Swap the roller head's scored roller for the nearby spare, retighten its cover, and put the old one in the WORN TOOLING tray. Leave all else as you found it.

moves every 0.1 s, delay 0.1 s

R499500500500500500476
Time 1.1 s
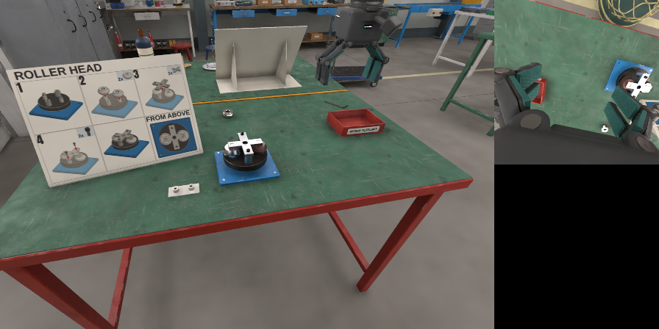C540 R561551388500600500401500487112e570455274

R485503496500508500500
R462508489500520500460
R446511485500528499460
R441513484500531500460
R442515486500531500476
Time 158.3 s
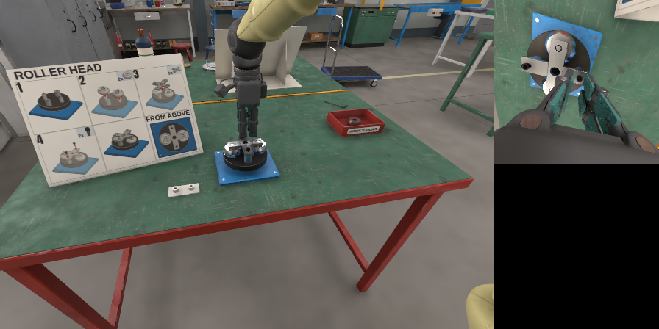C540 R501586392500600500484500599019e562469308

R497501507500446500500e538523526
R496501506500443501500e536526526
R493500504500443500500e531526524
R493499502500443500500e527526524
R493500501500443500500e524526522
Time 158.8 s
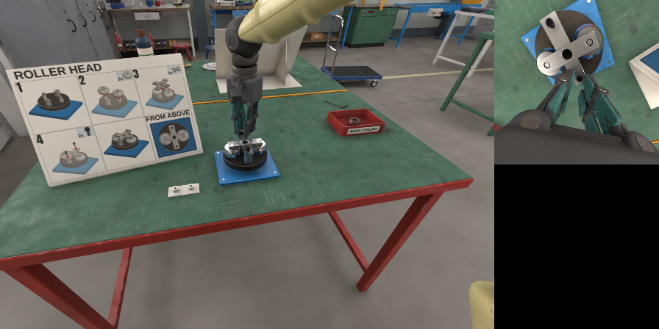C540 R499586395500600500410500543019e580480320

R493500500500442500500e521526521
R493500498500443500500e519525519
R493500496500443500500e517525517
R494501495500443500500e516525516
R495500494499442500500e515524515
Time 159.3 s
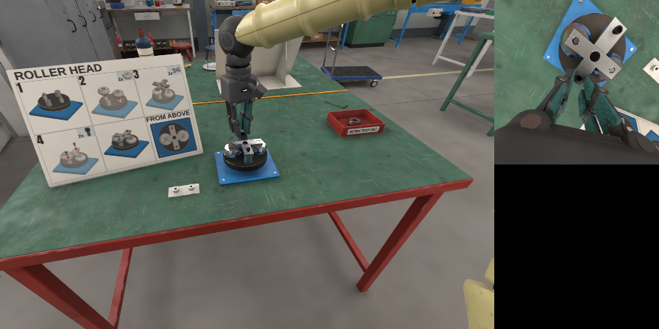C540 R496586395500600501420500440019e591494330

R496500493499443500500e514523513
R498501493500443500500e514523512
R500500493500443500500e515522510
R501499493500445500500e514520509
R502500493500446500500e514520508
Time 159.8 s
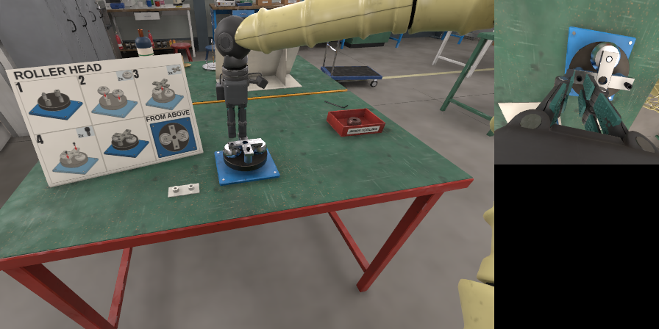C540 R494586391500600500516500401019e599506337

R503500494500445500500e513520508
R505500495499446500500e513520507
R506500496499447500500e512519506
R506501497500447500500e512519505
R506500499500448500500e510519505
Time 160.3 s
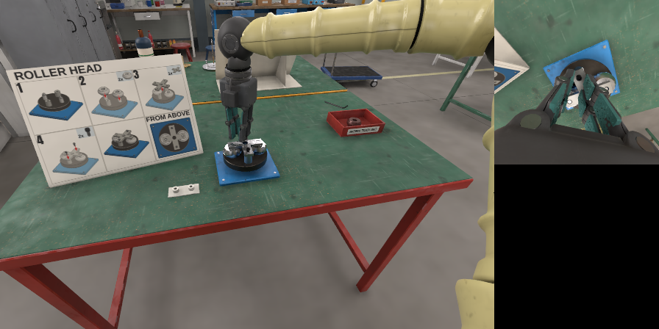C540 R496586388500600500593500462019e606517341

R506500500500449500500e509518505
R506500502500449500500e508517505
R505500502500452500500e506515505
R503500502500469500500e503510503
R501500501500489500500
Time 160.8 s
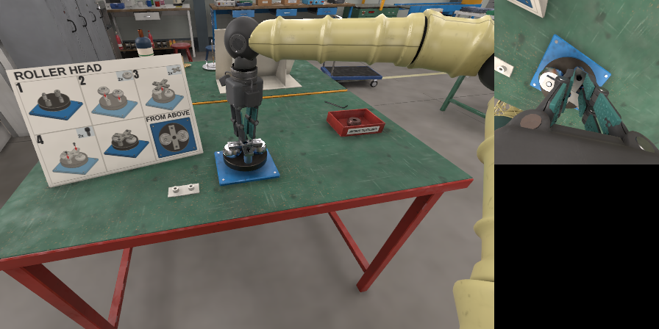C540 R500586389500600500584500555019e611527343

hold
hold
R499500500500500500481
hold
hold
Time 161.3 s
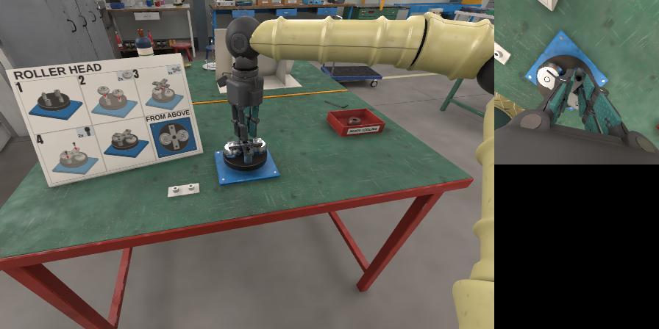C540 R500586389500600500578500563014e612527344

hold
R499500499500510500500
R497501498500531500500e496491498
R496501498500546500500
R494501499500551500500e492484496
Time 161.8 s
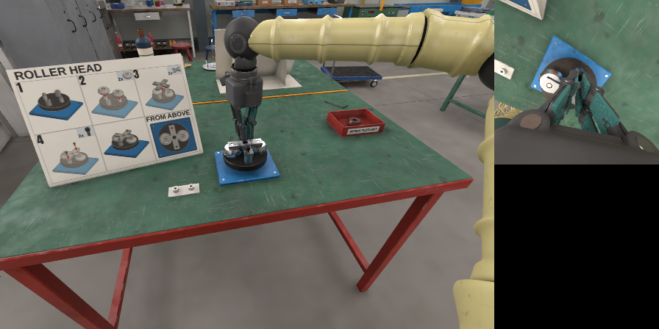C540 R499586389500600500593500536008e611526343

R494501500500552500500e490484496
R494501501499553500500e489482495
R494501502499552500500e489482495
R495501504500553500500e488482495
R495501505500554499500e487481494
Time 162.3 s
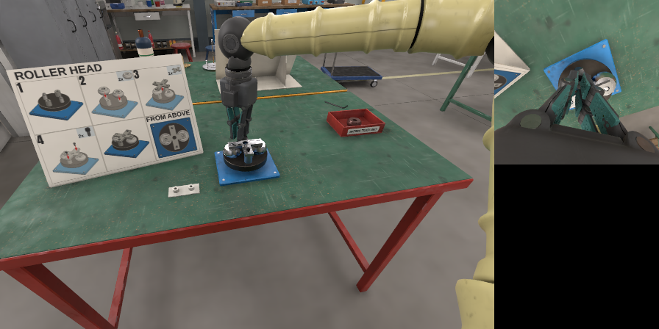C540 R496586389500600500581500442008e606516341

R496501506500554499500e487480493
R497501506501555500500e487479491
R498501506501554500500e487479490
R500501506500555500500e486479490
R501501506500556499500e486479489
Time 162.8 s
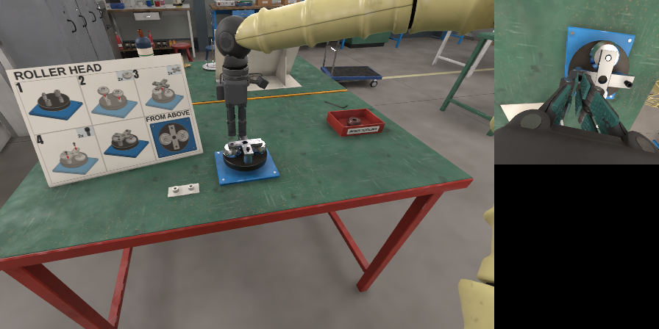C540 R494586392499600500491500400008e598505337

R503501506500556499500e485478488
R504501506500556499500e485477486
R505501504501557499500e484475485
R506501503501557499500e483474483
R507501502500557499500e481474481
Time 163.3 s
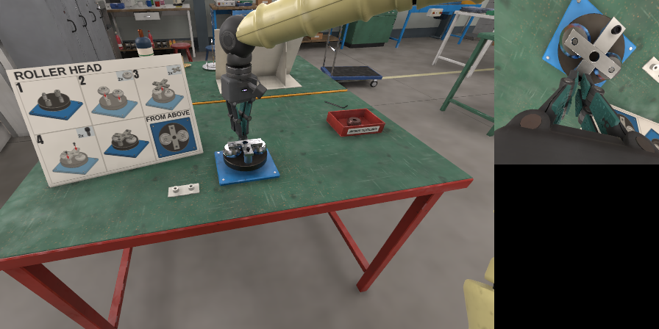C540 R496586395499600500408499461008e591494330

R507502500500558499500e478474480
R507502498500557499500e475473479
R506502497500556499500e472473478
R506502496500557498500e468474477
R505501494499557498500e464475476
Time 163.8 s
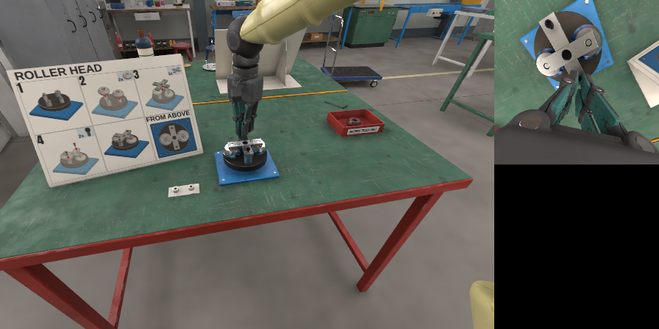C540 R500586395499600500423499563008e580479319

R504501493499557499500e461476474
R503501494500545499500e467482479
R501501497500521498500
hold
hold
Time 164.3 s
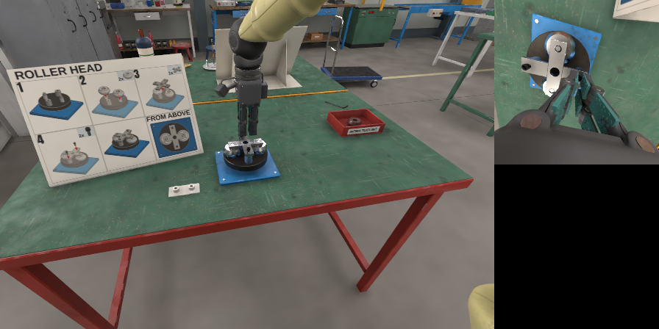C540 R501586392500600500486500599008e565469308

R501501500500499500514
R501501500500499500511
R501501499500499499500
hold
R498500500500495500500
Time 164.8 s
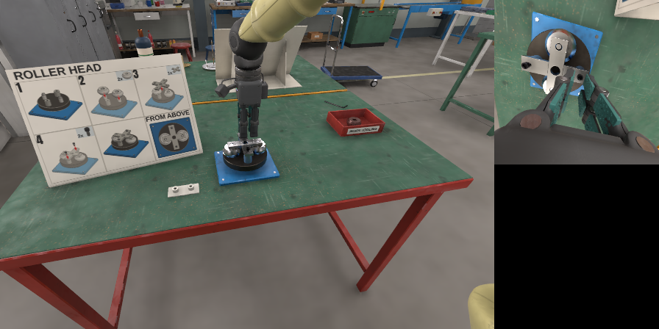C540 R502587392500600500485500599019e564469308

R498500503500475500500
R497500506500454500500e531518522
R496500506500445500500e537524526
R495500506500442500500e534526526
R494499504500443500500e529526524
